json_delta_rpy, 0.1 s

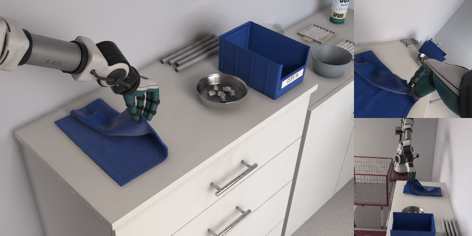R 389 -655 1072, 0 0 -100, 27 -96 0, 2, tips 16 35 126, 21 53 126, 4 51 127, -13 47 122. Camera -342 -94 1783, 57 -54 -62, -69 -73 0

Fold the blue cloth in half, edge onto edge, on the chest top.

{"arm": {"position": {"x": -4.2, "y": 16.7, "z": -8.3}, "rotation": {"roll": 0.0, "pitch": -0.1, "yaw": 3.8}, "grip": 0.00}}
